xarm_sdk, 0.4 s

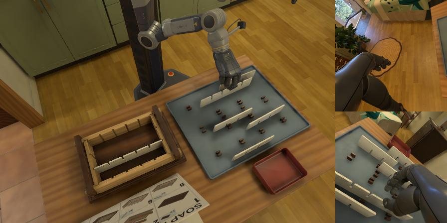R 484 -223 96, 7 -5 -100, 86 -50 8, 13, tips 15 33 124, 24 60 125, 6 61 126, -10 40 66, -21 39 60. L 493 114 266, 0 0 -100, -100 0 0, 96, tips 15 12 123, 21 -106 124, 4 -106 125, -13 -107 122, -28 -104 102. Base. Camera 603 -761 759, -32 40 -86, 83 55 -5
right.set_servo_cartesian([483.6, -222.8, 95.6, 175.3, 0.6, 59.9])
right.set_gripper_position(116)
right.move_thumb(15.2, 32.6, 124.3)
right.move_index(23.7, 60.4, 125.4)
right.move_middle(6.4, 61.0, 125.6)
right.move_ring(-9.7, 40.4, 65.9)
right.move_little(-21.1, 39.0, 59.8)
left.set_servo_cartesian([493.2, 114.0, 265.7, 179.9, 0.0, -90.0])
left.set_gripper_position(850)
left.move_thumb(15.0, 12.0, 123.1)
left.move_index(21.1, -105.7, 124.2)
left.move_middle(4.0, -106.2, 125.3)
left.move_ring(-12.6, -106.9, 121.5)
left.move_little(-28.2, -104.4, 102.2)
base.move(0.0, 0.0, 0.0)

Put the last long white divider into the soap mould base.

right.set_servo_cartesian([483.9, -222.1, 80.8, 175.2, 0.3, 59.9])
right.set_gripper_position(115)
right.move_thumb(15.4, 33.4, 124.8)
right.move_middle(6.4, 60.7, 125.1)
right.move_ring(-9.8, 40.5, 65.9)
right.move_little(-20.9, 38.9, 59.8)
left.set_servo_cartesian([493.1, 113.7, 265.8, 180.0, 0.1, -90.0])
base.move(-0.2, 0.0, 0.0)
